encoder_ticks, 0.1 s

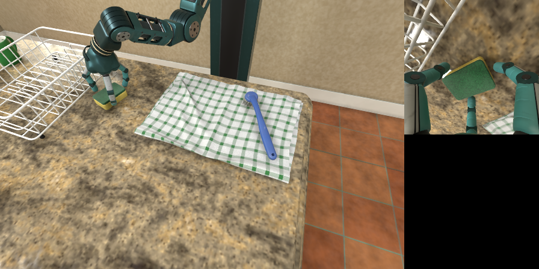R joints 19 40 80 -39 -89 -131, 573 -253 32, 6 -13 -99, -21 97 -14, 94, tips 0 -55 152, 48 28 152, -48 28 152. Torso joints 675. Camera 988 247 498, -57 -24 -79, -34 94 -4
2259,2498,2957,1610,1038,562,94,0,-55,152,48,28,152,-48,28,152,675

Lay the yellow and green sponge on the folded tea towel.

2260,2490,2945,1610,1053,573,95,0,-56,152,49,28,152,-48,28,152,675
